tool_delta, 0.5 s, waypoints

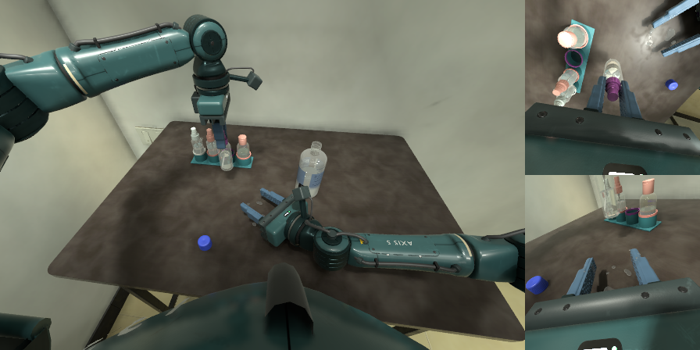R -18 406 317, -69 21 69, 71 0 70, 56. L -98 291 412, 0 100 0, 0 0 -100, 22. Base. Head 5 45. Camera 441, 0 71 71, 100 0 0

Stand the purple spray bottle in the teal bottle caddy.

R500500500500500500500 L488443508500500464478
